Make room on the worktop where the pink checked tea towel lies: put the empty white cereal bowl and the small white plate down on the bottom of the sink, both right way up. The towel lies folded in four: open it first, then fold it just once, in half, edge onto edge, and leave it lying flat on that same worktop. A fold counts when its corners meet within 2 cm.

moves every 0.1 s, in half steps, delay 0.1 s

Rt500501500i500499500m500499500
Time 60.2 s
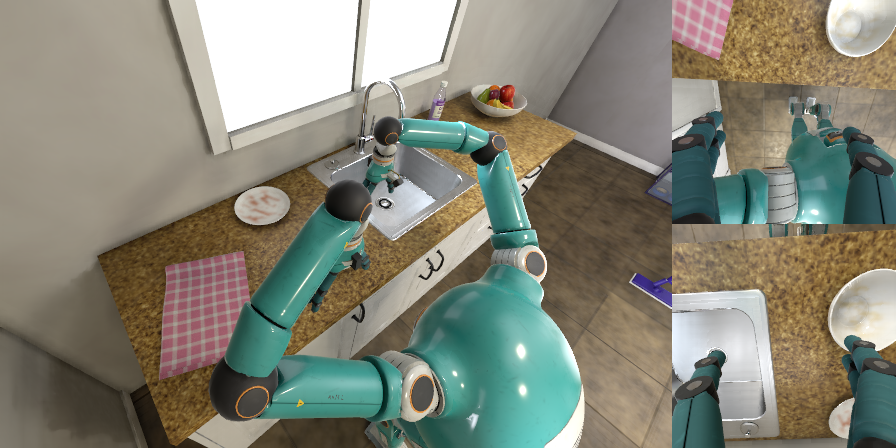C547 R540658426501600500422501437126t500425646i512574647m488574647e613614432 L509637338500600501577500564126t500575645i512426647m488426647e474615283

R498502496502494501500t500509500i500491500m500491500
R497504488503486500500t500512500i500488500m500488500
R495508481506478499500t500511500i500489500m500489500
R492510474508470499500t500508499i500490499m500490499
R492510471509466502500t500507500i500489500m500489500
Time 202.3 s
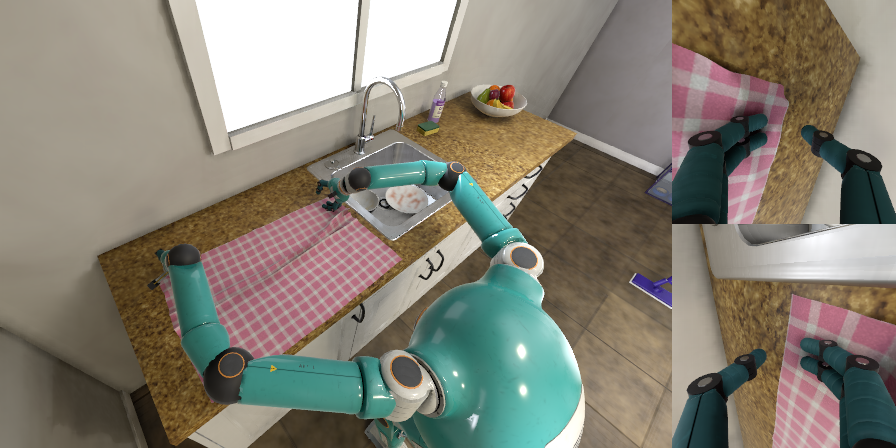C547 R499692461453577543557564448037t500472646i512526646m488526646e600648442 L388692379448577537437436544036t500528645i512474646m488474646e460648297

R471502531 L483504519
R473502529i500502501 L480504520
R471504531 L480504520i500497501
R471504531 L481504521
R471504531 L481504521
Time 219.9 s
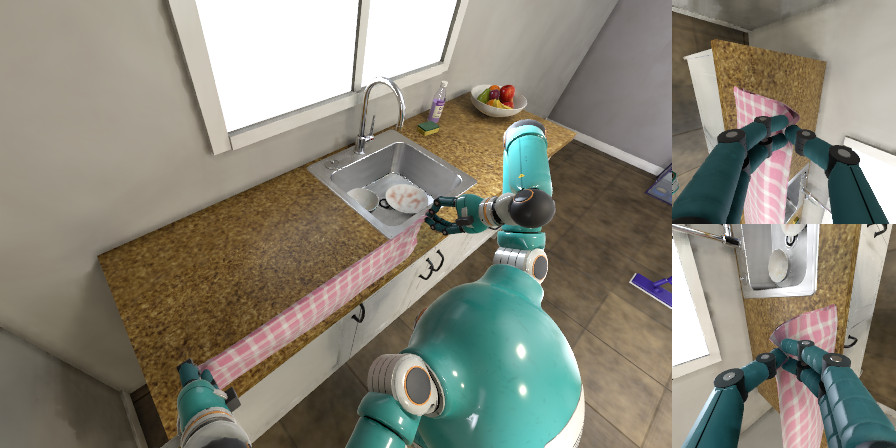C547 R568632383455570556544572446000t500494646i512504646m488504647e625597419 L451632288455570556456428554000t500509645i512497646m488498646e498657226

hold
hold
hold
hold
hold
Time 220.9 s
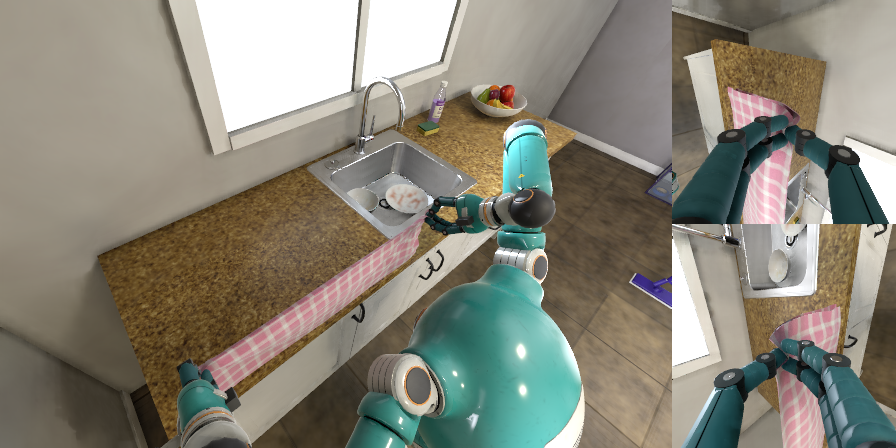C547 R568632383455570556544572446000t500494646i512504646m488504647e625597419 L451632288455570556456428554000t500509645i512497646m488498646e498657226

hold
hold
hold
hold
hold
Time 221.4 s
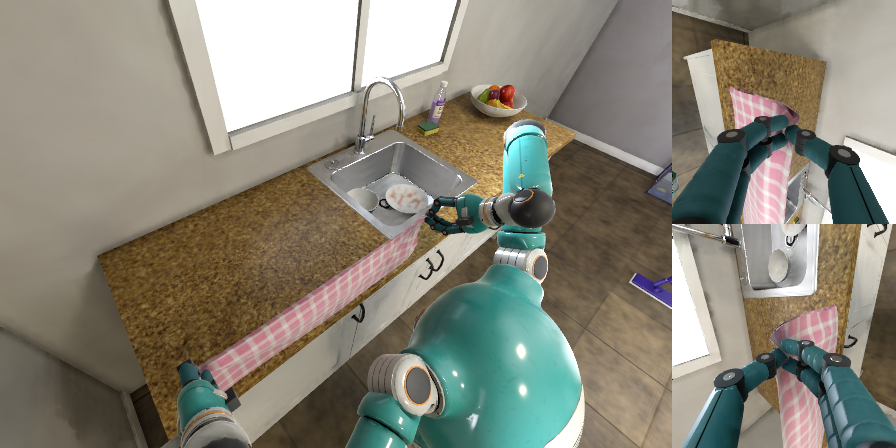C547 R568632383455570556544572446000t500494646i512504646m488504647e625597419 L451632288455570556456428554000t500509645i512497646m488498646e498657226

hold
hold
hold
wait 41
L494498508
L456498557
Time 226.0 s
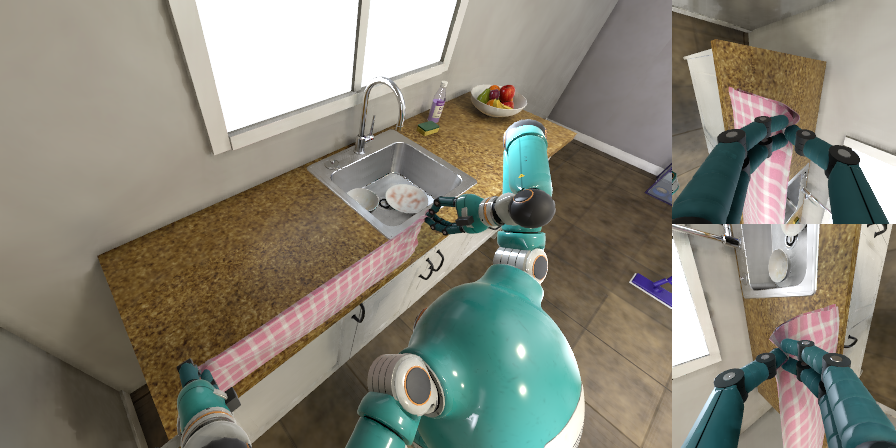C547 R569632383455570556544572446000t500494646i512504646m488504647e625597419 L451632288455569556456428554000t500509645i512497646m488498646e498657226

L431500591e456462534
L487502517e488496509
L549500436e532530474
L515496481e508508493
L455498559e468476526
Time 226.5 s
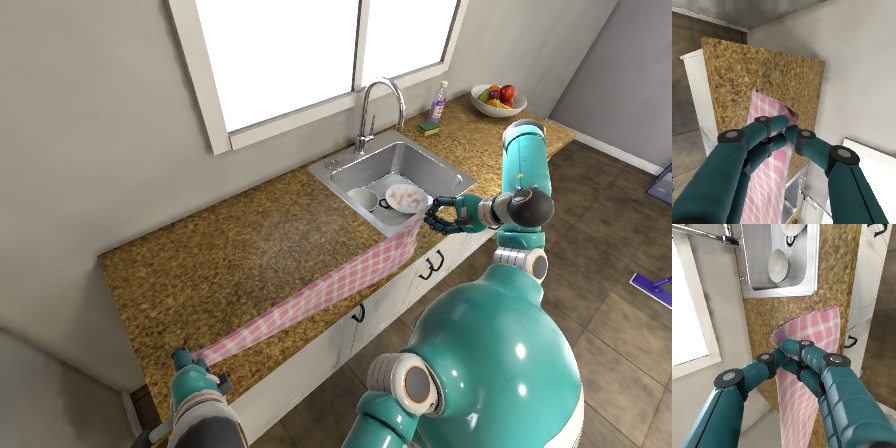C547 R569631382455569556544572446000t500494646i512504646m488504647e625597419 L447631293455569556456428553000t500509645i512497646m488498646e495654228

L487502517e494496505
L553502427e537532471
L560498418
L526498467
L500502500
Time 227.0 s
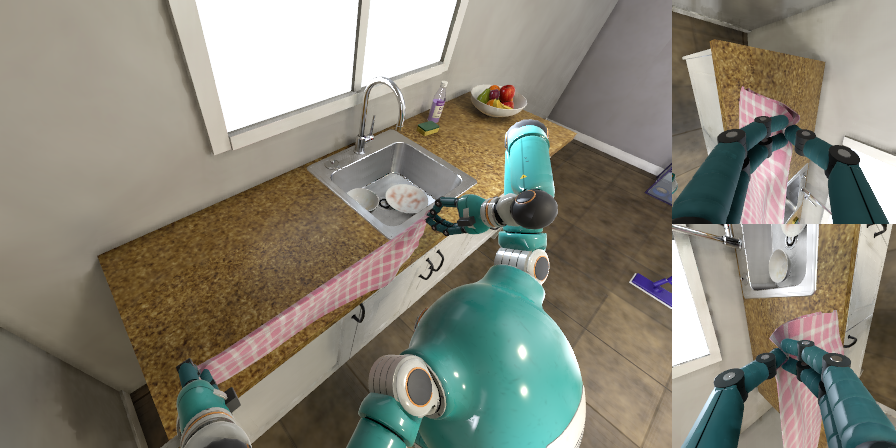C547 R569631382455569556544572446000t500494646i512504646m488504647e625597419 L452631287455569556456428553000t500509645i512497646m488498646e498657226

hold
hold
L504498495
hold
hold
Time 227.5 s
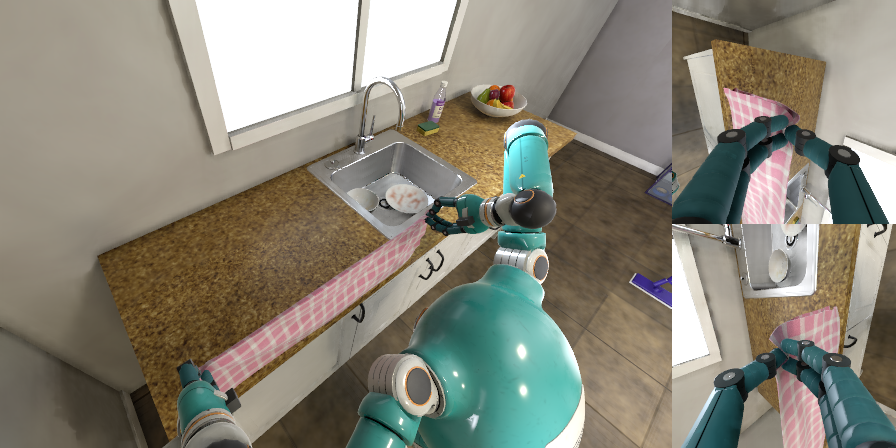C547 R569632383455570556544572446000t500494646i512504646m488504647e625597419 L452632287455569556456428554000t500509645i512497646m488498646e498657226

hold
hold
hold
hold
hold
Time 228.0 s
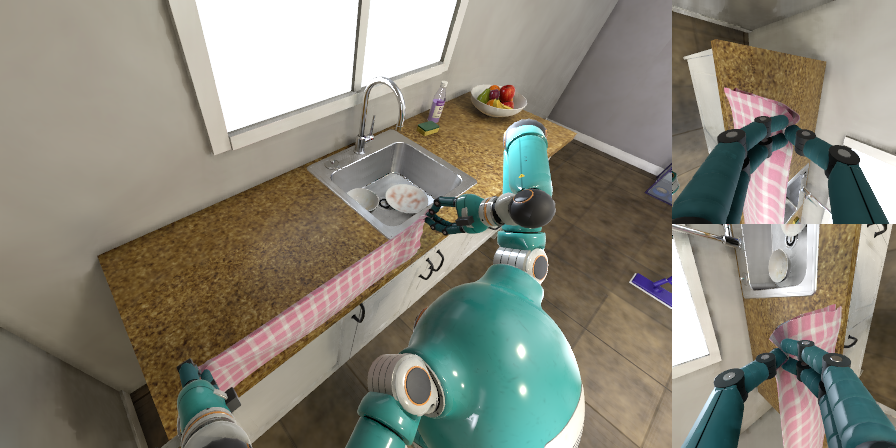C547 R568632383455570556544572446000t500494646i512504646m488504647e625597419 L451632288455570556456428554000t500509645i512497646m488498646e498657226

hold
hold
hold
hold
hold
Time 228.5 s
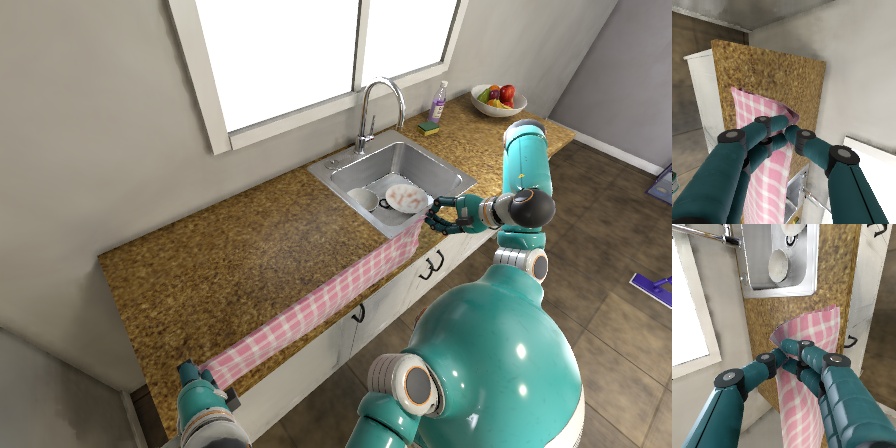C547 R568632383455570556544572446000t500494646i512504646m488504647e625597419 L451632288455570556456428554000t500509645i512497646m488498646e498657226

hold
hold
hold
hold
hold
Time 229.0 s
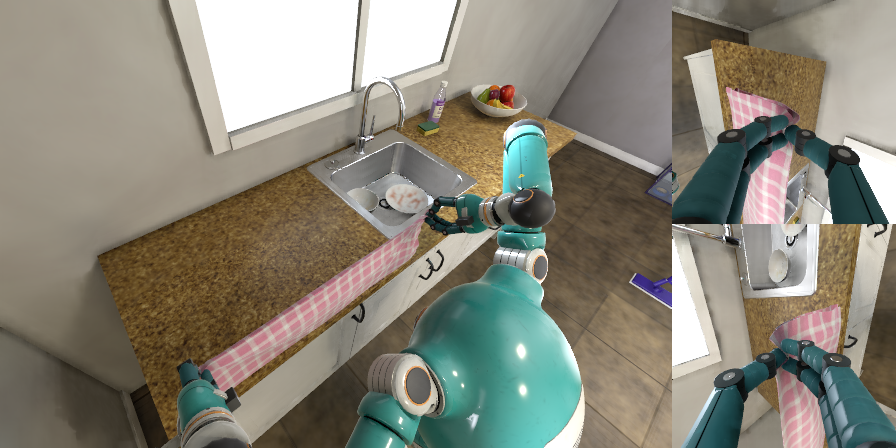C547 R568632383455570556544572446000t500494646i512504646m488504647e625597419 L452632288455570556456428554000t500509645i512497646m488498646e498657226

hold
hold
hold
hold
hold
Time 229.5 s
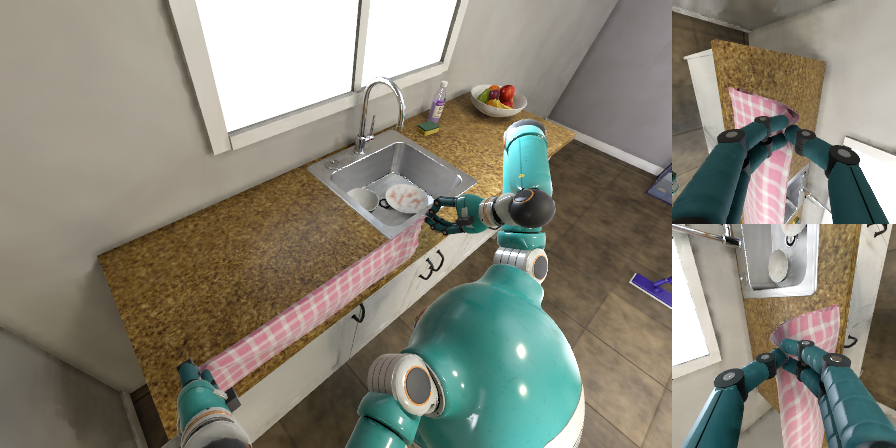C547 R568632383455570556544572446000t500494646i512504646m488504647e625597419 L452632288455570556456428554000t500509645i512497646m488498646e498657226

hold
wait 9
L445500579
L406500632e433448555
L478502531
L561498413
